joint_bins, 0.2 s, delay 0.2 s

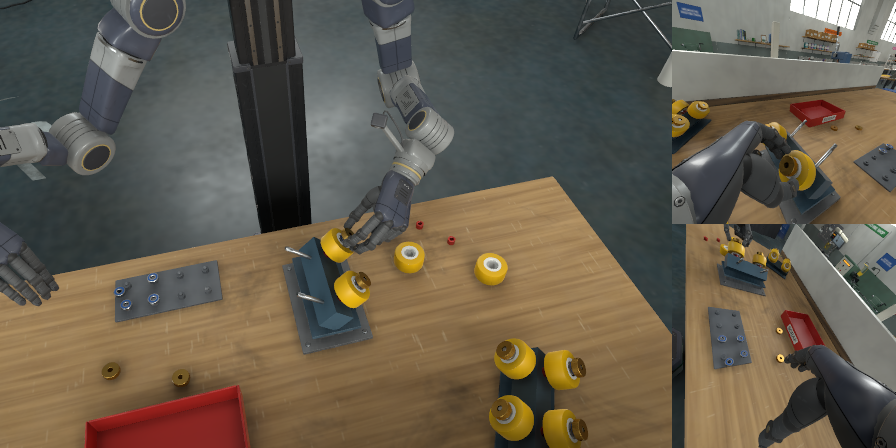R joints 69 44 -19 76 56 -113 -74, 389 -491 154, 0 0 -100, 71 70 0, 96, tips 15 -12 123, 21 106 124, 4 106 125, -13 107 122, -28 104 102. L joints 107 15 -112 111 57 -58 3, 424 59 125, -1 -71 -71, -97 18 -17, 37, tips 15 -21 124, 24 -73 126, 6 -73 125, -10 -40 66, -22 -39 59. Torso joints 665. Base. Camera 1009 -122 870, -63 16 -76, 25 97 0

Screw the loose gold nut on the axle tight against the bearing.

128 128 128 128 128 128 127 255 128 128 128 128 128 128 128 128 128 128 128 128 128 128 128 106 93 156 134 79 83 167 99 128 128 128 128 128 128 128 128 128 128 128 128 128 128 128 129 128 128 128
